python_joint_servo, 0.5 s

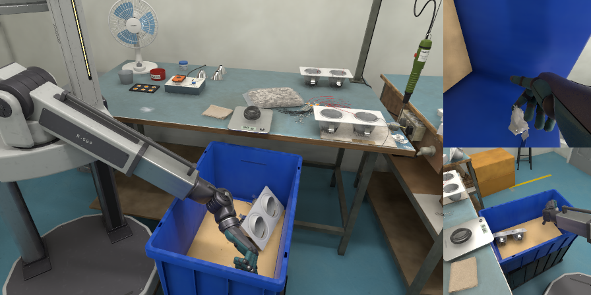R joints -50 59 153 -82 -51 42, 591 362 599, 55 -65 -53, 77 64 1, 0, tips 52 86 91, 17 56 121, 6 36 87, -9 31 78, -19 32 71. Torso joints 542. Camera 1016 22 1387, -71 46 -54, 54 84 1
arm.servo_j([-0.866, 1.031, 0.153, -1.428, -0.890, 0.726])
arm.gripper.move(0.000)
arm.move_thumb(0.052, 0.086, 0.091)
arm.move_index(0.017, 0.056, 0.121)
arm.move_middle(0.006, 0.036, 0.087)
arm.move_ring(-0.009, 0.031, 0.078)
arm.move_little(-0.019, 0.032, 0.071)
torso.move(0.542)

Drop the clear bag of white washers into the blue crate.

arm.move_thumb(0.022, 0.046, 0.081)
arm.move_index(0.018, 0.052, 0.120)
